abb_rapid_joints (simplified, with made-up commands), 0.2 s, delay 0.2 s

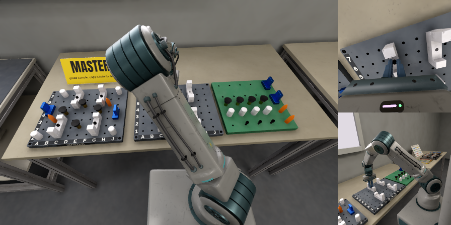R joints -53 42 -50 102 39 55 -5, 547 153 61, 0 1 -100, -15 -99 -1, 10. Torso joints 493. Base. Head -1 54. Camera -4 149 644, 58 -1 -81, -1 -100 0
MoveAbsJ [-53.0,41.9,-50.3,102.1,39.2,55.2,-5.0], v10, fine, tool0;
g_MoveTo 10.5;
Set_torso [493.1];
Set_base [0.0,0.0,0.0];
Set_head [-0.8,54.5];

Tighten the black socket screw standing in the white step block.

MoveAbsJ [-59.0,48.1,-61.1,102.0,48.9,60.6,37.5], v300, fine, tool0;
g_MoveTo 0.5;
Set_head [-1.0,54.4];
